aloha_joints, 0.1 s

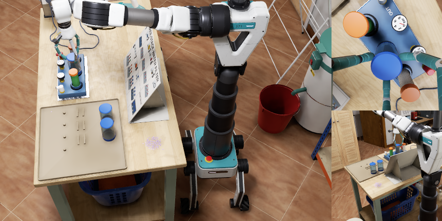R joints -39 120 -107 103 72 58 168, -144 -748 1003, 0 0 -100, -86 -51 0, 53, tips 0 -33 199, 28 17 199, -29 17 199. Torso joints 454. Base. Camera 1321 -378 2414, -62 4 -78, 5 100 1
[-0.683, 2.088, -1.874, 1.794, 1.250, 1.015, 2.924, 0.30, 0.000, -0.033, 0.199, 0.028, 0.017, 0.199, -0.029, 0.017, 0.199, 0.454, 0.000, 0.000, 0.000]

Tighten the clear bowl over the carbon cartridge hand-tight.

[-0.680, 2.091, -1.876, 1.796, 1.246, 1.014, 2.891, 0.31, 0.000, -0.034, 0.199, 0.029, 0.018, 0.199, -0.030, 0.018, 0.199, 0.454, 0.000, 0.000, 0.000]
